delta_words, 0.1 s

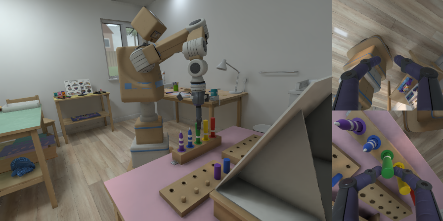R 122 242 652, 0 100 0, 15 0 99, 15, tips 0 -16 145, 0 15 146. L 250 167 1378, 0 100 0, 91 0 -41, 23, tips 0 20 146, 0 -20 147. Base. Camera 364, -2 25 97, 100 6 0

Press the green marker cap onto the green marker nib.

R left 1 down 1 close 14t500503499i500495498 L right 0 open 1t500501500i500499500 B500500500
